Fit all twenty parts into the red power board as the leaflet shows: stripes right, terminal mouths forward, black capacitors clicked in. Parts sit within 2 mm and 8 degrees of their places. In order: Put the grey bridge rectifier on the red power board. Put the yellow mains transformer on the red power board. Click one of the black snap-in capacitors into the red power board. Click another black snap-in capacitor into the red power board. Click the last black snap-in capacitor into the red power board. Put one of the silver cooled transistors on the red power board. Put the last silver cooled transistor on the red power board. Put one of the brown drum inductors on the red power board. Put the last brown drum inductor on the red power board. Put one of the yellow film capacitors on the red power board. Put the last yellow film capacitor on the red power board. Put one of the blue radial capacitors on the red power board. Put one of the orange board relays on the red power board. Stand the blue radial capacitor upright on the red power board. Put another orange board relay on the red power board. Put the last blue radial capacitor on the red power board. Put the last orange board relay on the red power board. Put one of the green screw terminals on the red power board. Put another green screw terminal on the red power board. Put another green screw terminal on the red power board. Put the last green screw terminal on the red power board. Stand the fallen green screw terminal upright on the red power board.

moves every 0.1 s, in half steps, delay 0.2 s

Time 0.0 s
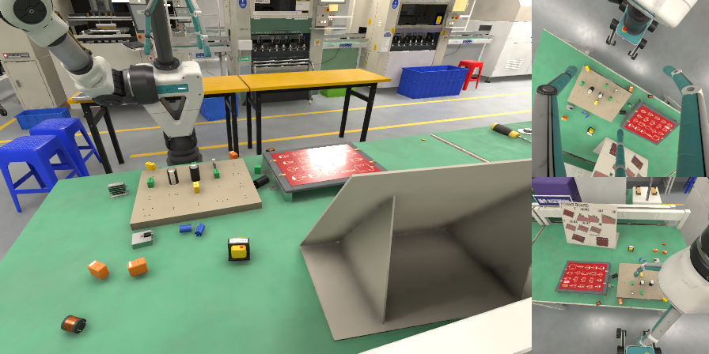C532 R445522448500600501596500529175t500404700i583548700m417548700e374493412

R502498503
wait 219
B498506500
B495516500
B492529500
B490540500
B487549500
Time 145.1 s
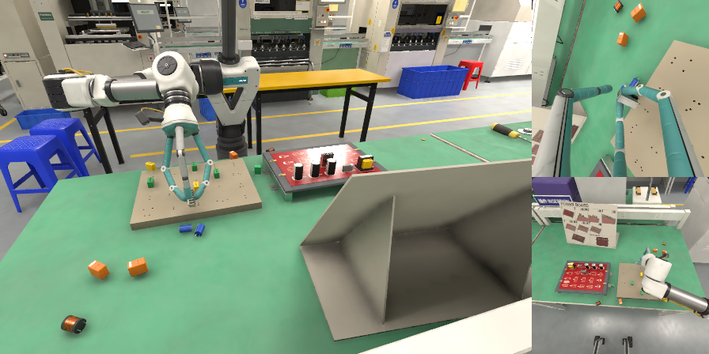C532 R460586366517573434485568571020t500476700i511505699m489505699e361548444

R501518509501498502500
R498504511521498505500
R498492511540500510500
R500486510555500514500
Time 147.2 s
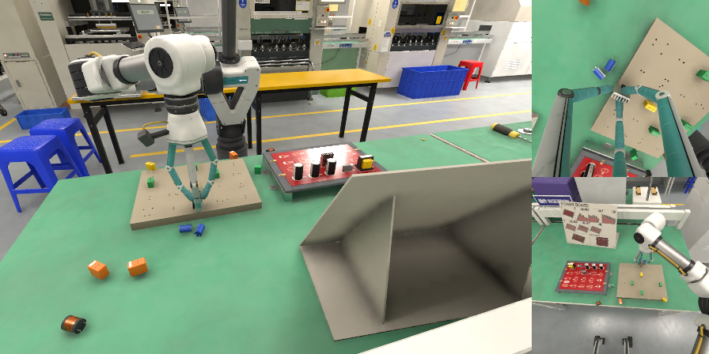C532 R460591373500600500474500597019t500475700i510502699m488504699e390537431

hold
hold
hold
hold
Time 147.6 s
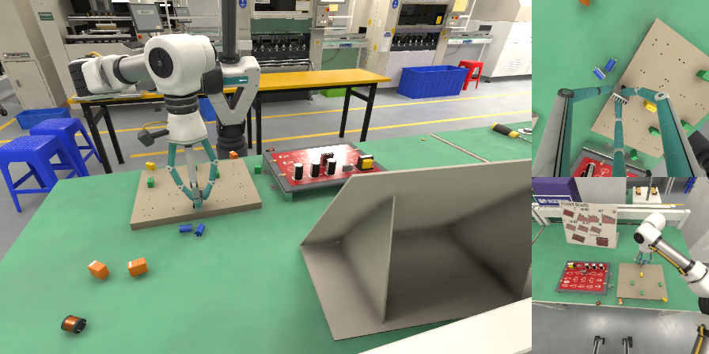C532 R460591373500600500474500597019t500475700i507504698m485504701e390537431

R504482502
R510470497
R533466481
R558472465
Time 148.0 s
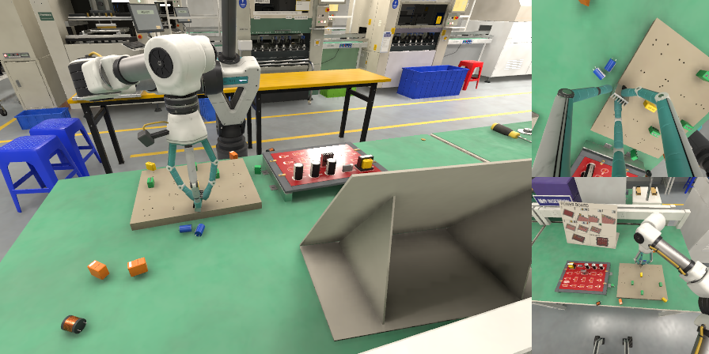C532 R460590373500600500474500597019t500475700i506505698m485503701e390537431

R581484451
R589494445e628494478
R583506451e620500484
R569516459498500501500e603504492
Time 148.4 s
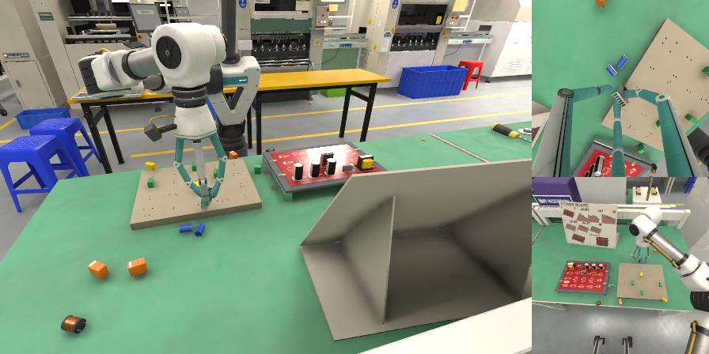C532 R467586368500600500474500597020t500475700i505508698m484501701e401535429

R546524474
R523528488
R508520497
hold
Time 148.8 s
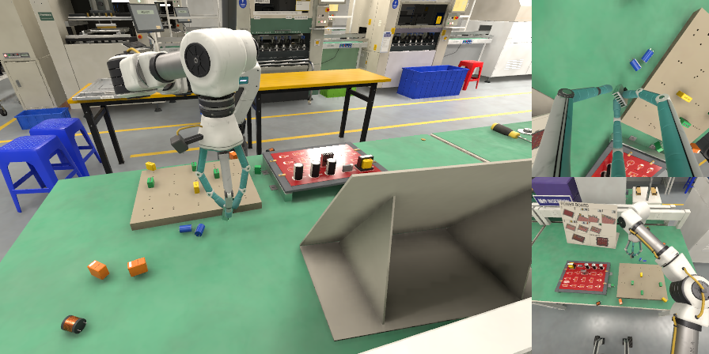C532 R479588361499600501474499597021t500475700i505509698m484501701e418535427

hold
hold
R502500503
R502502503
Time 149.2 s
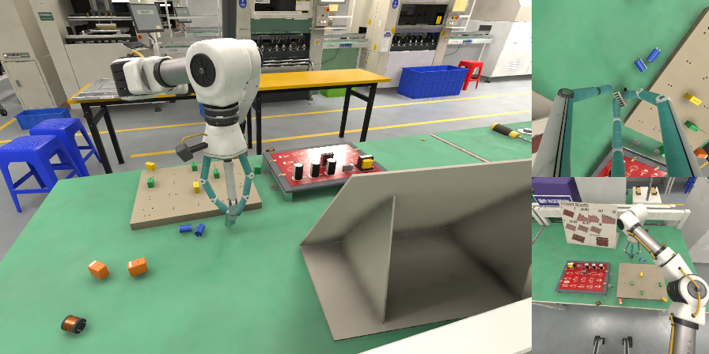C532 R480591360499600500474500597021t500475700i504509699m484500700e418536427

R502506503
R502508503
R501508504
R501508504
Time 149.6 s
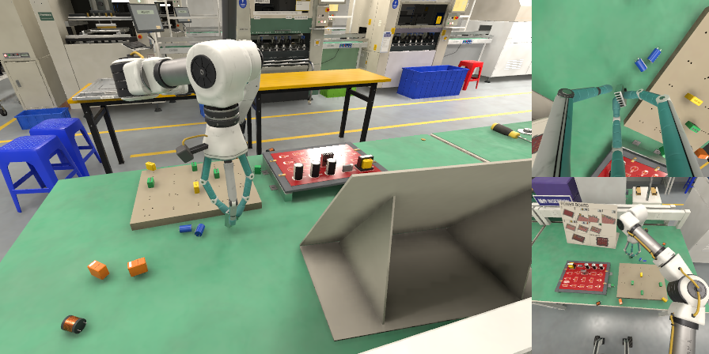C532 R480592360499600500474500597021t500475700i504510699m485499700e418536427

R501506504
R502506503
R501506502
R501506502
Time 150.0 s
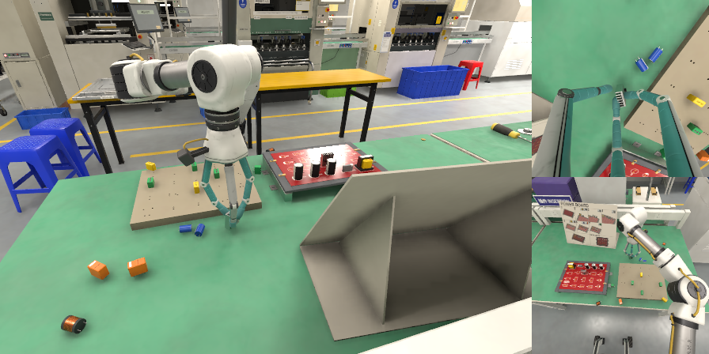C532 R480594360499600500474500597021t500475700i504511699m486498700e418537426

R500506503
R500506503
R500506503
R501508504
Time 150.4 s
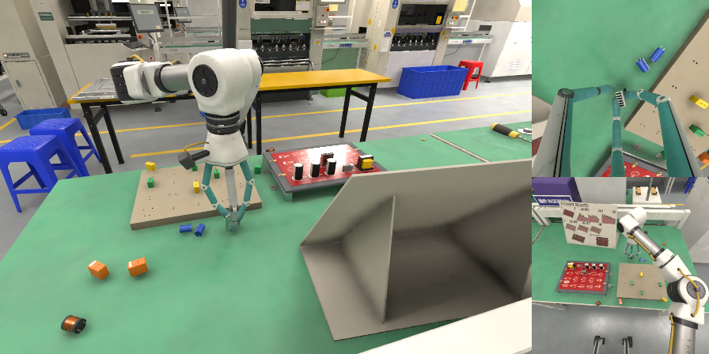C532 R480595360499600500474500597021t500475700i504511699m486498699e418538426

R501496504
hold
hold
hold
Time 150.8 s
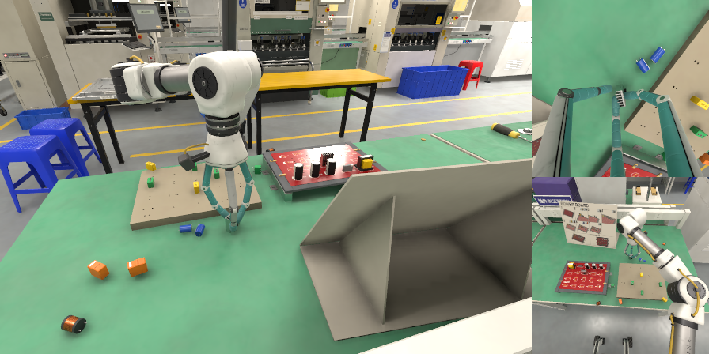C532 R480596360499600500474500597020t500475700i504511699m488496698e417539426

hold
R501496502
Ri498493498m507502499
Ri500498500m501501500
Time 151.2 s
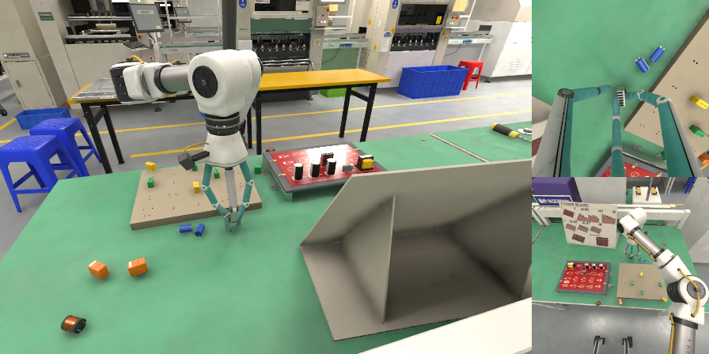C532 R480595360499600500474500597020t500475700i503513699m489495698e417538426

R501494504t500499500i500501500m498501500
R501486504t500498500i499502499m497502500
R501476504t500497500i500501499m497502500
R500462503t500497500i502501499m497502500
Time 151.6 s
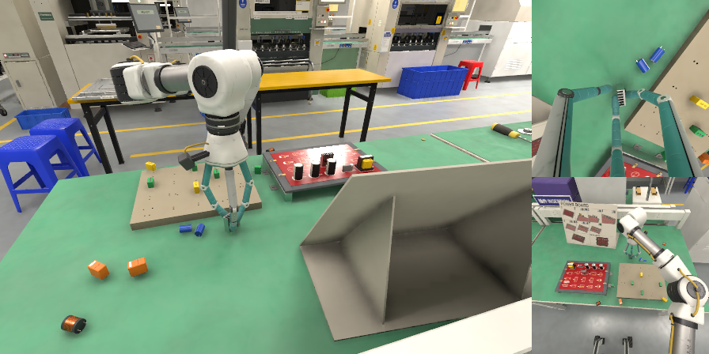C532 R480595360499600500474500597021t500475700i506513699m489495698e417538426

R501454502t500497500i503502500m496503500
R502452503t500499500i503501500
R501458504t500502500i509500501m495508501
R501464504t500504500i510498501m496511501
